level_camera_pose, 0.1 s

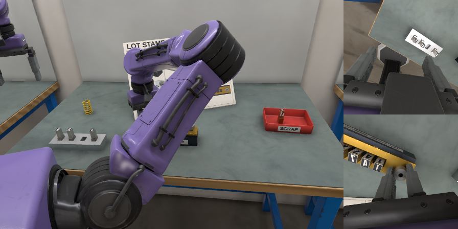R -106 452 701, 0 100 0, -90 0 -44, 24. L -474 270 702, 0 100 0, 97 0 25, 94. Camera 519, -3 52 86, 100 5 0
R474613425500600500410500456024 L381568426500600500597500525094

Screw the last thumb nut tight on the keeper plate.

R474613425500600500401500488021
